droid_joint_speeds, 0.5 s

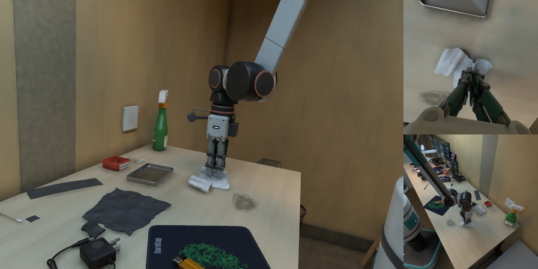R joints -6 48 157 0 90 -39, 593 62 38, 0 0 -100, 71 -70 0, 4. Torso joints 112. Camera -51 430 296, 88 -43 -21, -42 -90 10

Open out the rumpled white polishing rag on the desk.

[0.10, -0.19, -0.28, 0.00, 0.00, -0.10, 1.00, 0.000]
